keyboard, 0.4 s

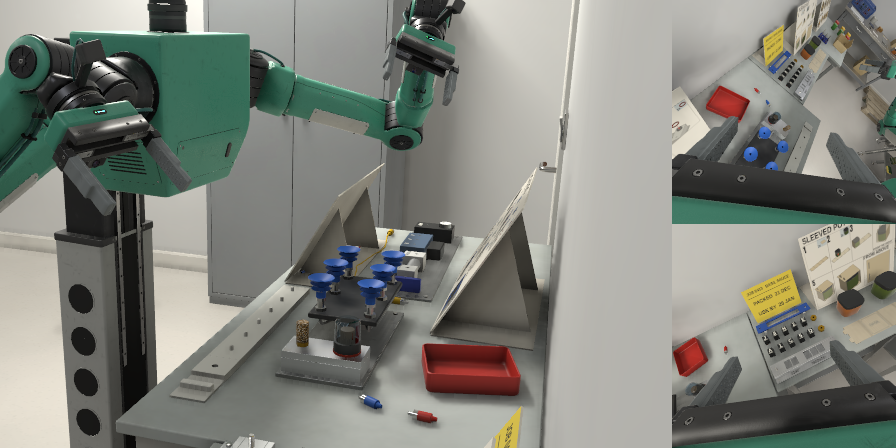R -220 201 880, 66 64 -39, -55 6 -83, 110. L 152 110 1401, -16 60 -78, -93 -37 -9, 110. Base. Camera 575, 1 26 97, 100 -3 0

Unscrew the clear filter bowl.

R> d35 f25 w15 i10 e1 l2
